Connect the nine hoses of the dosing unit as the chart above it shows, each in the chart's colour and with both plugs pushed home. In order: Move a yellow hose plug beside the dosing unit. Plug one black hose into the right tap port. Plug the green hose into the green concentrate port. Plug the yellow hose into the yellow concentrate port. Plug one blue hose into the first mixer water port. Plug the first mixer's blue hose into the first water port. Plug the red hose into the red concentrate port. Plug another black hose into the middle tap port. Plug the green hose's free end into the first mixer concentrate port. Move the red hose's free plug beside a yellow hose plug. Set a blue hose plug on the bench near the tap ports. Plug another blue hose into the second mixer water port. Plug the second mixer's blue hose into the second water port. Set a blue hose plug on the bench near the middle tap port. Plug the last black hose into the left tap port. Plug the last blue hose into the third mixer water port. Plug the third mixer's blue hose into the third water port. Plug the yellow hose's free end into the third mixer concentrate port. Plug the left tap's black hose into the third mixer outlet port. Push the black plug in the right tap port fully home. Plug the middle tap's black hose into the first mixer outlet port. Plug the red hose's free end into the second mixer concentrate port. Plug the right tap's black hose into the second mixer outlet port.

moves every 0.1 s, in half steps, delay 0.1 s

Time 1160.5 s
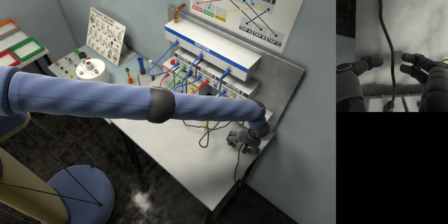C553 R580784401489597521416480550040t500468659i515531660m485531660e483651372

hold
R486492496
hold
hold
R488496498
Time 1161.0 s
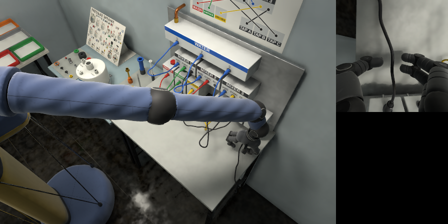C553 R579783401490597521416480550040t500468659i515531660m485531660e484650370

hold
hold
R490494500t500507500i500495500m500495500
hold
